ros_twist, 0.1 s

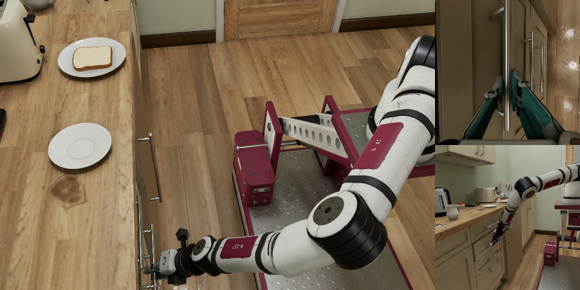R 311 -616 32, -30 -59 -75, 0 79 -62, 11. Camera 809 -530 1055, -66 11 -74, 15 99 1

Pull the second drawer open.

twist: {linear: {x: 0.004, y: 0.202, z: 0.001}, angular: {x: 0.00, y: 0.00, z: 0.00}}
gripper: {position: 0.000}
